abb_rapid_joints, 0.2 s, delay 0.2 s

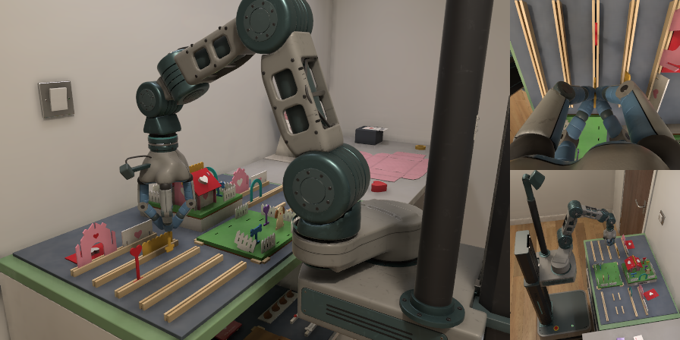R joints -70 67 14 110 0 55 48, 473 171 119, 0 0 -100, 70 -71 0, 3, tips 0 -11 157, 12 0 156, 0 11 158, -12 0 156. Torso joints 595. Base. Camera -152 761 470, 54 -80 -27, -83 -56 0
MoveAbsJ [-69.6,67.4,14.0,110.4,-0.1,55.4,47.7], vmax, fine, tool0;
g_MoveTo 3.0;
Set_thumb [0.0,-11.1,156.9];
Set_index [11.7,0.0,156.4];
Set_middle [0.0,10.9,157.7];
Set_ring [-12.2,0.0,156.2];
Set_torso [594.9];
Set_base [0.0,0.0,0.0];

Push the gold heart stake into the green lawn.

MoveAbsJ [-61.1,74.9,6.9,114.9,-0.1,58.3,31.7], vmax, fine, tool0;
g_MoveTo 0.0;
Set_thumb [0.0,2.5,149.0];
Set_index [-6.3,0.0,145.5];
Set_middle [0.0,-10.8,144.3];
Set_ring [6.4,0.0,145.2];
